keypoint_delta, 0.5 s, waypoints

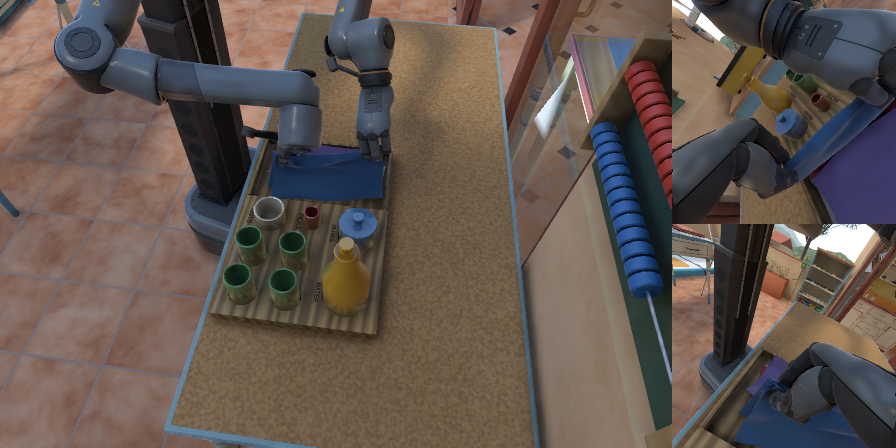R -102 745 710, -22 98 2, 14 1 99, 0, tips 23 39 123, 24 55 124, 6 50 120, -13 40 67. L 83 711 697, 21 98 -3, 13 0 99, 0, tips 22 -39 123, 24 -54 123, 6 -49 120, -13 -40 67. Base. Camera 836, 0 81 59, 100 0 0

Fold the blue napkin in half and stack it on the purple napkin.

R495515535517503499517503499t501504499i499495498m500499500r500500500 L515526541482503504482503504t501495499i500505498m500500500r500500501 B500500500
